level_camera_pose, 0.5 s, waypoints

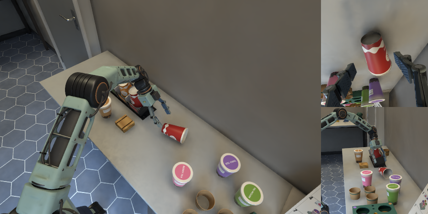R 65 796 573, 52 81 -28, 47 1 88, 87. Base. Camera 915, 5 78 63, 100 -6 0
R516699393552581472547501588087 B500500500

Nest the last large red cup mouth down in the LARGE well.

R522720390552581472547500588087
